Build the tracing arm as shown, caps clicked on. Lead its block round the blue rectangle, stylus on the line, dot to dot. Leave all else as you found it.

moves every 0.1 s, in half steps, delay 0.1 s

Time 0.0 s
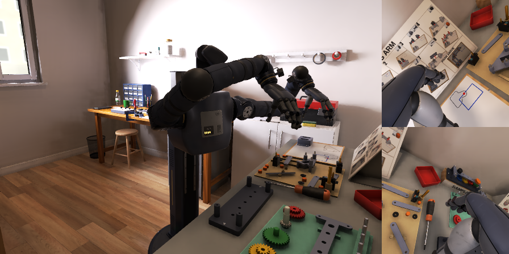C513 R580543452500600500556500417096t515488623i521606624m504606625r487607622l472604602e504510423 L643551516500600500445500583096t515512623i521394624m504394625r487393622l472396602e633554598

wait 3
Re500496497 Le499500502
R500502500e501492496 Le496498502
Re501490496 Le495498504
Re501490496 L500502500e494498505
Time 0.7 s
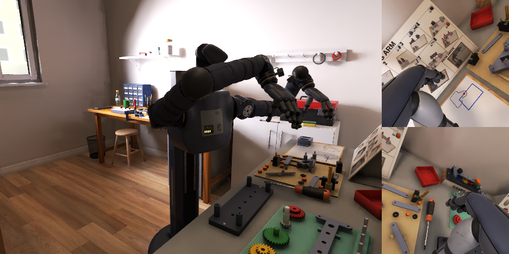C513 R580544452500600500556500417096t515488623i521606624m504606625r487607622l472604602e504509423 L643551516500600500445500583096t515512623i521394624m504394625r487393622l472396602e633554598

Re502488494 L500502500e494496505
Re502484494 Le491496505
Re502482494 Le491494505
Re502482494 Le490494507
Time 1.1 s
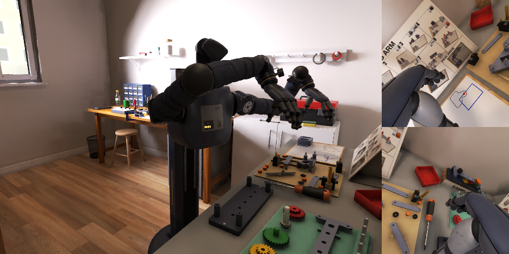C513 R580544452500600500556500417096t515488623i521606624m504606625r487607622l472604602e505506422 L643551516500600500445500584096t515512623i521394624m504394625r487393622l472396602e631553599

Re503482492 Le487492507
Re503480492 Le484490508
Re503478492 Le484490508
Re502480494 Le483490509
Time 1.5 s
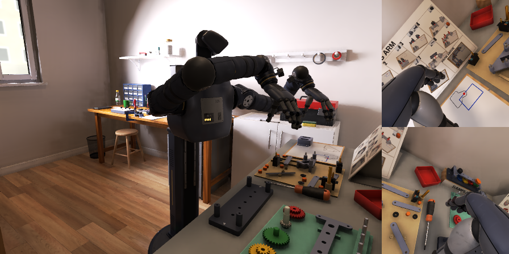C513 R580544452500600500556500417096t515488623i521606624m504606625r487607622l472604602e506501420 L643551516500600500445500584096t515512623i521394624m504394625r487393622l472396602e628550601

Re502480494 Le483488509
Re504482495 Le481488508
Re504480495 Le481488508
Re504480495 Le481486508
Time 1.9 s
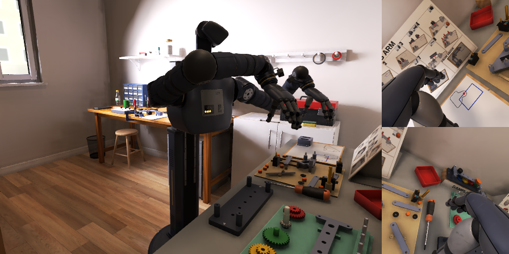C513 R580544452500600500556500417096t515488623i521606624m504606625r487607622l472604602e506498419 L643552516500600500445500583096t515512623i521394624m504394625r487393622l472396602e625548603

Re504480495 Le481484508
Re504482495 Le480484510
Re504482495 Le478482509
Re505480496 Le478480509
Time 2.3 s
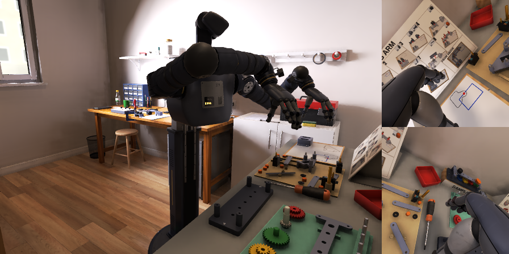C513 R580544452500600500556500417096t515488623i521606624m504606625r487607622l472604602e507492418 L643552516500600500445500584096t515512623i521394624m504394625r487393622l472396602e619544605

Re504480498 Le478478509
Re504480498 Le478478509
Re502484497 Le482482507
Re501488498 Le486484505
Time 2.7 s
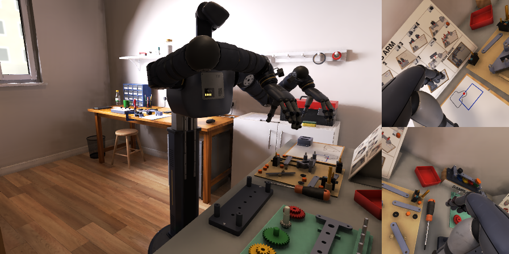C513 R580544452500600500556500417096t515488623i521606624m504606625r487607622l472604602e508488417 L643552516500600500445500584096t515512623i521394624m504394625r487393622l472396602e615539607

R500498500e501490498 L498498499e489488504
Re501492498 Le492490504
hold
Re500494500 Le496494502
